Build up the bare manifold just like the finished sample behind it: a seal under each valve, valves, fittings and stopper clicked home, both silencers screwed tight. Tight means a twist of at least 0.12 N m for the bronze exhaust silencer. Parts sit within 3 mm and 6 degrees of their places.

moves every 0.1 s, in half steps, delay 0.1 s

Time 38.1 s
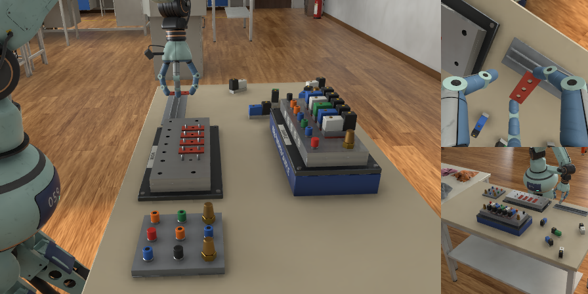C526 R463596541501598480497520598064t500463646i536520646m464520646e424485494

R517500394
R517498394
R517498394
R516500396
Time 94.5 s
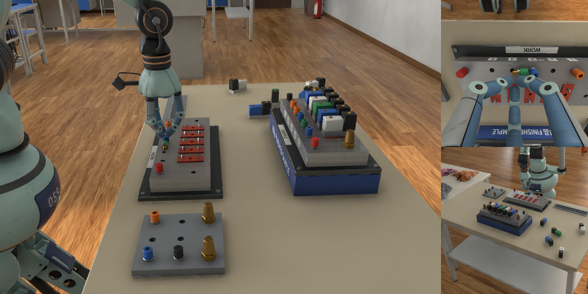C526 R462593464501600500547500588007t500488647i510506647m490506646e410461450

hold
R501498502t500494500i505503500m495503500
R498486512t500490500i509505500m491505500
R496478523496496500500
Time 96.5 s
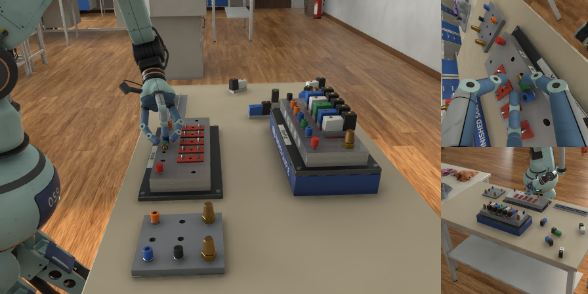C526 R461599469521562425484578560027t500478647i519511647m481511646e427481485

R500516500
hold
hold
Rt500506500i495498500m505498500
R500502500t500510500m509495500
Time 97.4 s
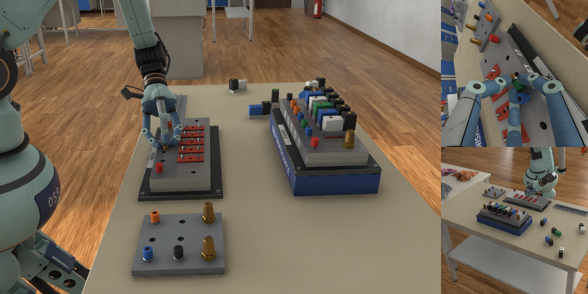C526 R461602469520563425484578561015t500487647i515508648m486507647e429484486

hold
hold
hold
hold
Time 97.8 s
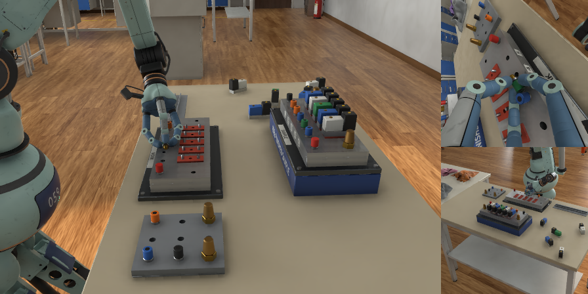C526 R461602469520563425484578561014t500487646i514507646m486507646e429484486

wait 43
R500502500
hold
hold
R500498500
R500486500
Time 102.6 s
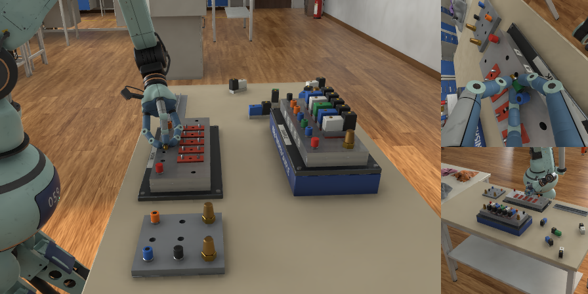C526 R461602469520563425484578561014t500487646i514507646m486507646e429484486

R500474500
R500468500
R500466500
R500478500
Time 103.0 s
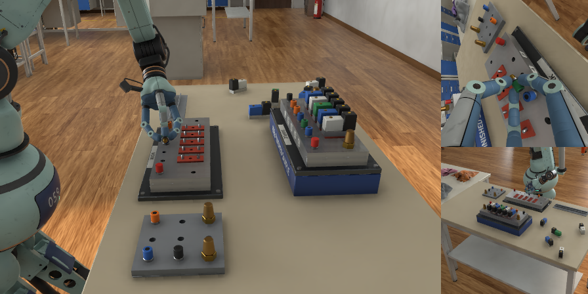C526 R461597469520563425484578561014t500487646i514507646m486507646e427480484

hold
hold
hold
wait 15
R501484487
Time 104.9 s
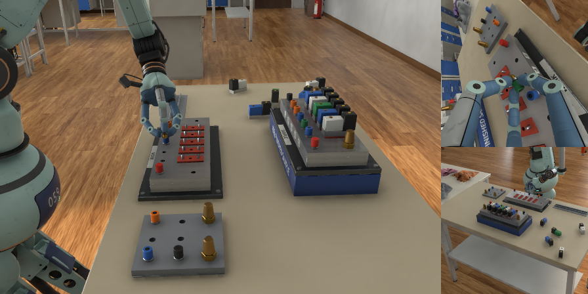C526 R461595469520563425484578561014t500487646i514507646m486507646e425479483

R502472473507500501500
R500480468538500508500
R499492470570498517500
R499496477579498518500
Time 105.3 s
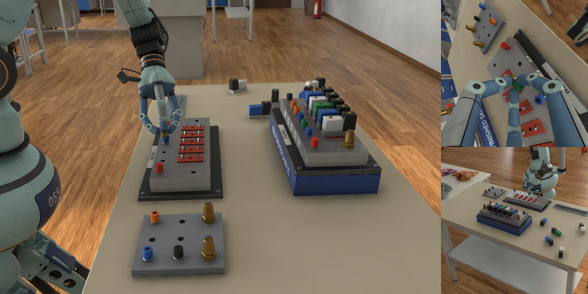C526 R461592465517577439480564574014t500487646i514506646m486507646e421472473

R500498485575498515500
R503502490568496513500
R503502490558496511500
R503504490551498509500
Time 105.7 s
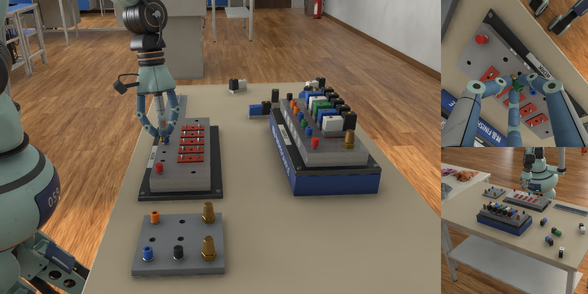C526 R461592462508599488473514595014t500487646i514506646m486507646e408461452

R503504490549498508500
R501506493551496509500
R501508493558496511500
R502510495563496511500
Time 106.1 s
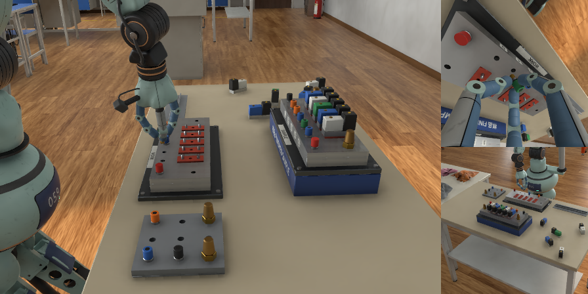C526 R461593461500596526472475593014t500487646i514506646m486507646e410461446

R505516496559498508500
R505526496550498506500
R501526497532498504500
R500514500514500503500
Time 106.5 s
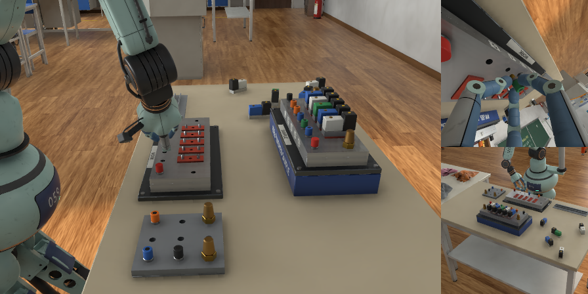C526 R462597461494578562474439575014t500487646i514506646m486507646e426470436

R498502501504500500500
R498500501
hold
hold
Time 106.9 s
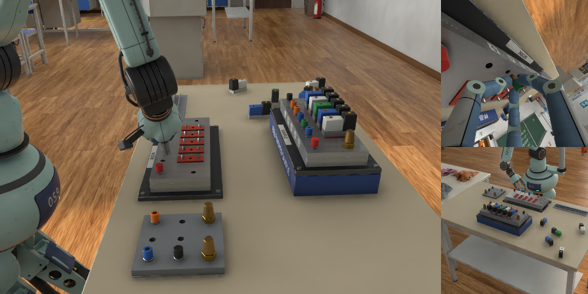C526 R462598461494576565474436572014t500487646i514506646m486507646e430473434

hold
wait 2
R502506499497498503500
R502512499495498504500
R503512501
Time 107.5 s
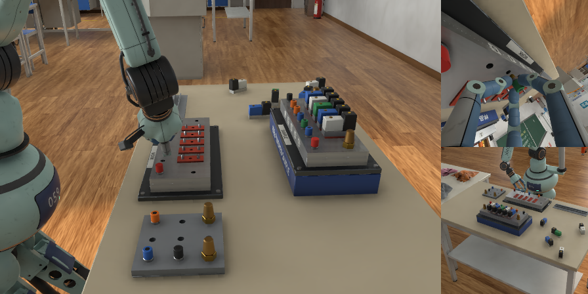C526 R462599461493576564474436573014t500487646i514506646m486507646e430473434

R500508500
R500506500
R500506500
R500506500
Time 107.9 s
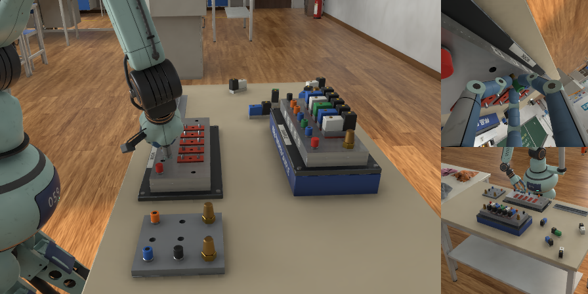C526 R462601461492577563474437573014t500487646i514506646m486507646e432474434

R500506500
hold
hold
hold
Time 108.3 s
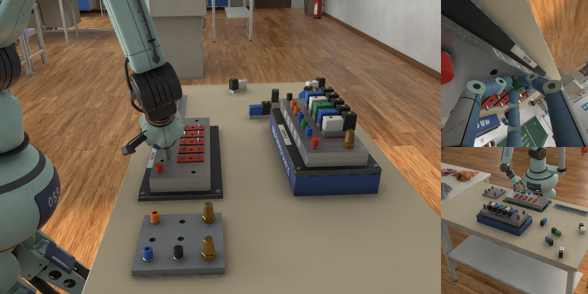C526 R462602461492577563474437573013t500487646i514506646m486507646e433475434

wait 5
Ri497500499
R500498500496502502500t500497500i499502499m501501499
R499496503484514509500t500492501i503504500m497503500
R499496507469526515500t500490501i505505500m494504500
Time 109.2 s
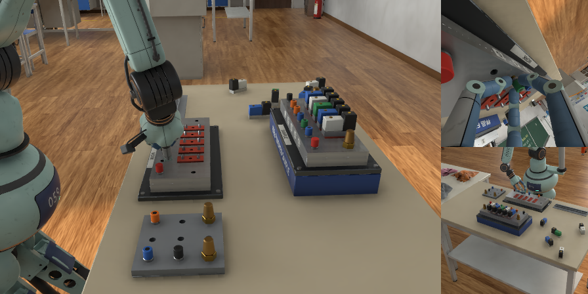C526 R462602461492579561477439576015t500486645i515507646m485507646e432474434

R497498510462532518500t500491501i505504500m494504500
R499498507461536516500t500492501m496502500
R499498507461538511500t500493502
R499498509461538510500t500494502
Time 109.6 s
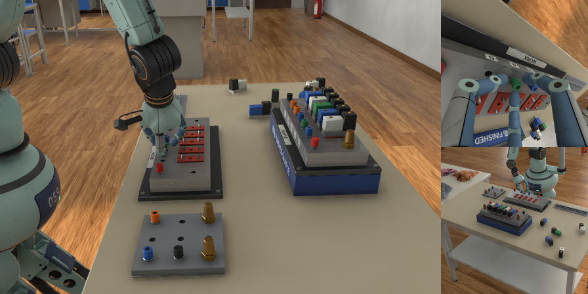C526 R462601462495592539505461592029t500478646i520512646m480511646e424468441

R499500509462540507500
R499498509463540504500
R499498509464542502500t500502499
R501498508467538498500t500503499
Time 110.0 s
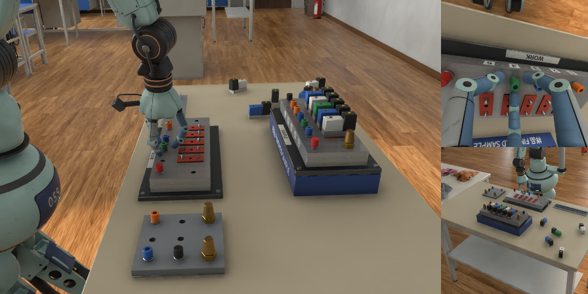C526 R461601463498599513534489593033t500474647i520512646m480511646e418465448

R500498504480524498500
R500500500
R499500498498502501500t500501500
hold
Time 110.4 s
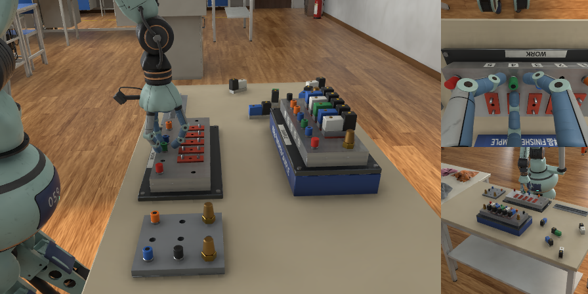C526 R461601464500600500547500588031t500476646i520512646m480511646e417465452

hold
R499502498t500505500i497498500m504498500
R500504496
Rt500505500i497498500
Rt500505500i496498500m504498500
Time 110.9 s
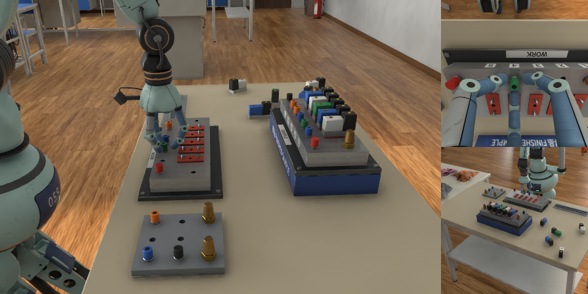C526 R461601463500600500547500588025t500480646i518511646m482510646e417465452

Rt500504500i496498500m504498500
Rt500505500i496498500
Rt500505500i496498500m504498500
Rt500505500i496498500m504498500
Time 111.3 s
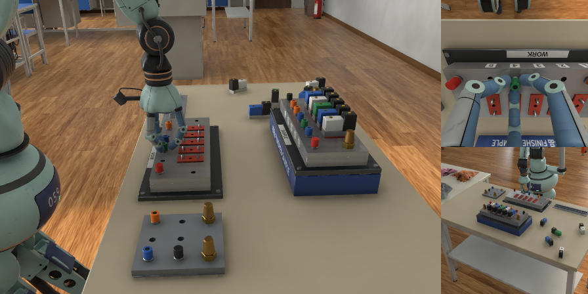C526 R461601463500600500547500588016t500485647i514509646m486508646e417465451

Rt500499500i501500500m504498500
R500500500t500503498i496497498m503498498
R500502500t500509495i489493494m509495494
R500506500t500512494i486492492m511494493
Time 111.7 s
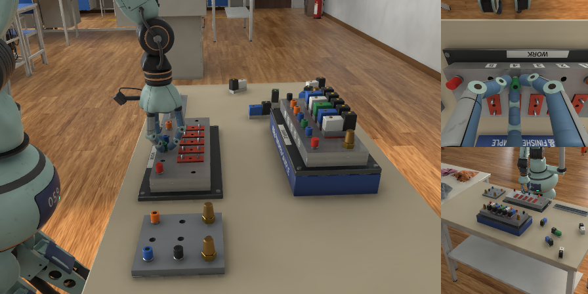C526 R461601463500600500547500588013t500486647i514508647m488507647e417465451

R500510500
R500508500t500511495m511494494
Rt500512494i486492492m513493493
R501500502t500514494i484491491m514492492
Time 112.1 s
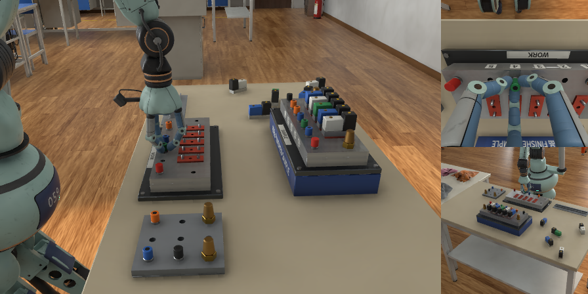C526 R461602463500600500547500588010t500488646i512507646m489506645e418465452

R501494502t500514493i483490490m515491491
hold
R501496502
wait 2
Rt500507497i491495496m508496496
Rt500499500i499500500m501500500
R500492500t500498500i502501500m498501500
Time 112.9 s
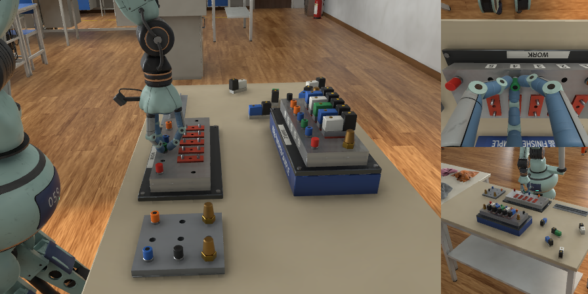C526 R461602463500600500547500588010t500488647i512507646m489506646e418465452

R501486497t500496500i503502500m496502500
R500472489t500493499i506503499m494504499
R500464474i506503499m495503500
R503470445i504502500
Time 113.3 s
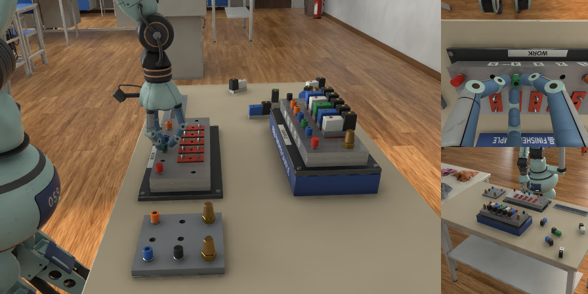C526 R461598462500600500547500588019t500483647i516509647m485508646e414463451

R503482419i500500501
R504490405
R505494401
R504498399
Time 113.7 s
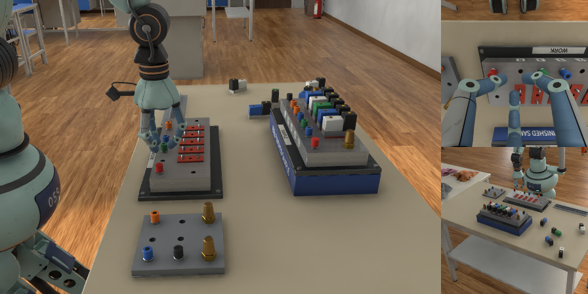C526 R462593446500600501547500588026t500479646i519511647m482510646e410461445

R505502396
R505504396m500501501
R504504399
R504510403
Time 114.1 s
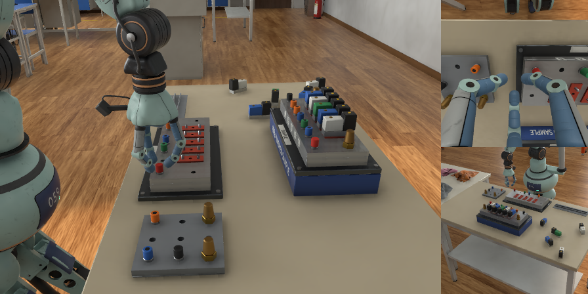C526 R463593424500600501547499588026t500479646i518510647m482510646e412462439

R504520414
R504530440
R502536469
R501524487
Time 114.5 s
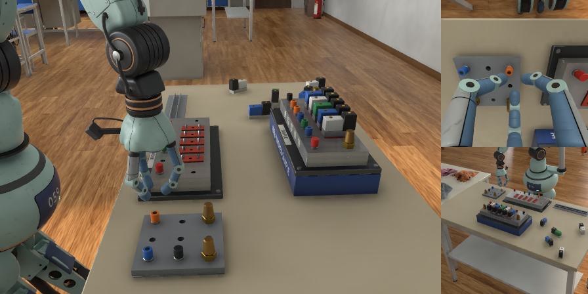C526 R464597406500600501547499588026t500479646i518510647m482511647e418466432

R498508496
hold
R501500502
R503502501
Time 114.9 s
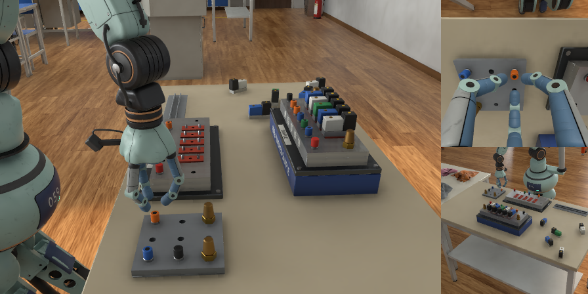C526 R464600404500600500547500588026t500479646i518510647m482511647e420467430

R502518499500502500500
R499534498
R499538498
R499532498
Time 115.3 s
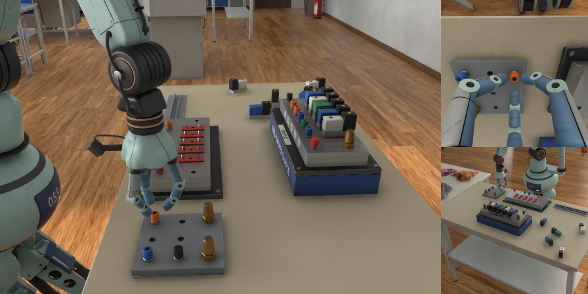C526 R464604404500600500548500588026t500479646i518510647m482511647e423469429

R500518500
R500506500
hold
hold
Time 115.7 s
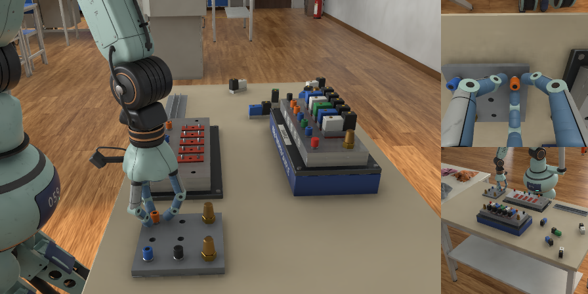C526 R464609404500600500548500588026t500479646i518510647m482511647e426472427

Rt500504501i495497500m505497500
hold
Rt500505500i495497499
Rt500506499i494497499m505497499
Rt500506500m505497500
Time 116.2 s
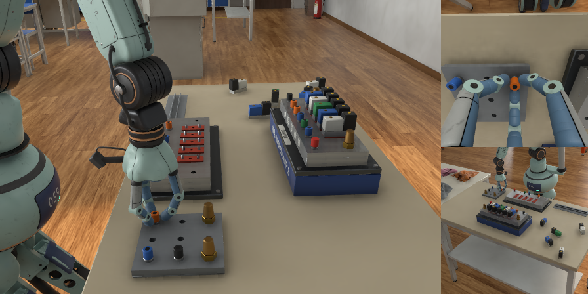C526 R464609404500600500548500588017t500483647i514508647m486508647e426471427

Rt500505500i498499500m505497500
Rt500504497i494496496m506496496
R500502500t500509494i487492491m512492491
Rm512492491
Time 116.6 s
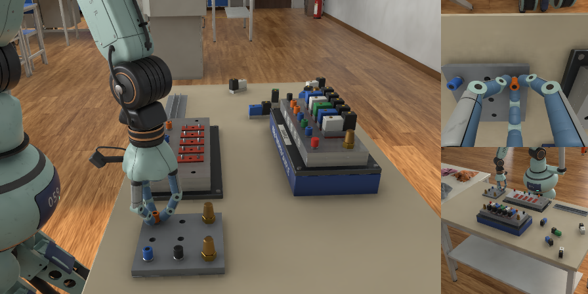C526 R464609404500600500548500588012t500486647i512507647m488507648e426471427

Ri488494493m512493493
R500490500m511494494
R500472500i489494494
R500452506
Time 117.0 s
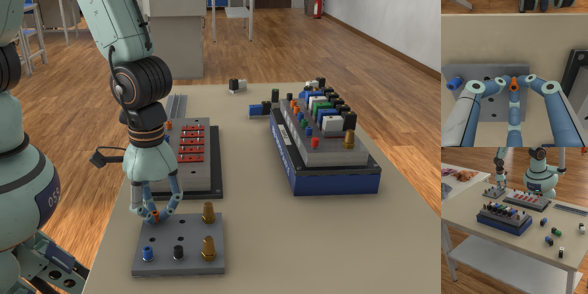C526 R464608404500600500548500588010t500486646i511506646m489506646e426471427

R501432517
R499430539
R498438568t500510495i488493493m512493493
R495458588t500511494i486492492m514492491
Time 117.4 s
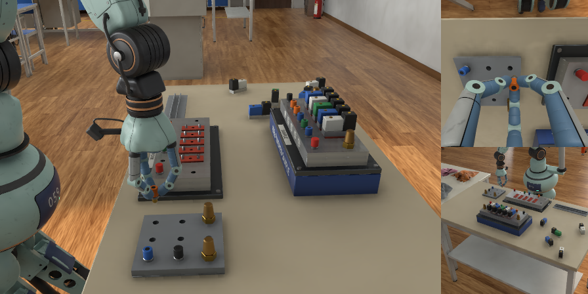C526 R464595408500600500548500588010t500486646i511506646m489506646e416464434

R495478599t500512494i485491491m516491491
R496492606t500513493i484491490m517491489
R498498605m516491490
R496500607
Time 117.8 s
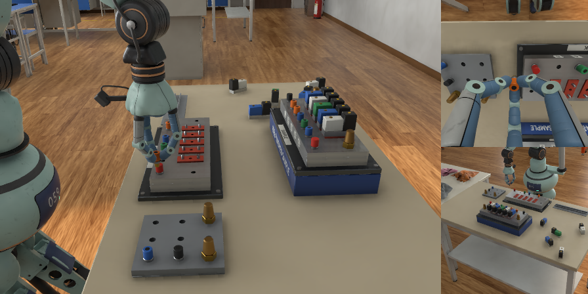C526 R463589429500600499548501588010t500486646i511506646m489507646e407460442

R496502607
R496502606
R496502607
R496504607
